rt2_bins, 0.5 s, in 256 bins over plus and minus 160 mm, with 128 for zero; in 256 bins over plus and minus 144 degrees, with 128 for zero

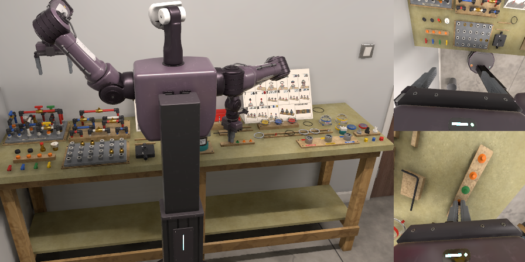R 424 -331 30, 0 0 -100, -87 -50 0, 6. L 314 466 497, 0 0 -100, 0 -100 0, 110. Base. Camera -1292 133 1064, 86 -14 -49, -16 -99 0

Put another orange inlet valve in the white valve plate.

0 128 133 178 128 128 129 255 128 128 128 128 128 128 0 128 128 128
